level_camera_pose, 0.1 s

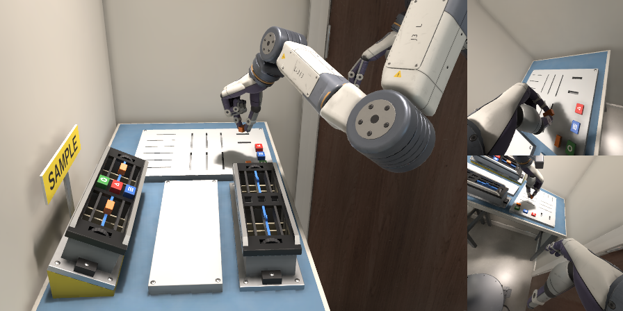R 360 333 1071, 9 98 -18, -97 13 20, 96, tips 15 -12 123, 21 106 124, 4 106 125, -13 107 122, -28 104 102. L 26 386 958, 0 100 0, 78 0 -63, 1, tips 15 -36 124, 16 -58 125, 7 -45 62, -10 -42 56, -22 -41 51. Base. Camera 470, 0 44 90, 100 -1 0
R590583518509598482403513520096t500500500i500500500m500500500r500500500l500500500 L506596489500600500578500437001t500500500i500500500m500500500r500500500l500500500 B500500500

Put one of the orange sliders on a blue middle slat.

L507596488500600500579500438000t502487496i502512496m500501501r499500500l500500501
